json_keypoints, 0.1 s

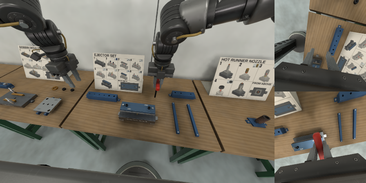R 499 -67 252, 1 -1 -100, -5 -100 1, 18. L 453 344 284, 0 0 -100, 100 -6 0, 40. Base. Camera 131 7 577, 69 6 -72, 9 -100 0
{"right": {"points": [497.5, -66.3, 372.0, 500.2, -48.4, 251.9, 498.2, -85.9, 252.1]}, "left": {"points": [453.4, 344.7, 404.4, 482.9, 342.7, 284.3, 423.0, 346.1, 284.5]}, "base": [0.0, 0.0, 0.000]}

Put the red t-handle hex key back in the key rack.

{"right": {"points": [507.3, -106.6, 371.1, 507.8, -97.2, 251.0, 510.3, -117.0, 251.2]}, "left": {"points": [453.0, 344.9, 404.3, 482.5, 343.0, 284.2, 422.7, 346.4, 284.4]}}
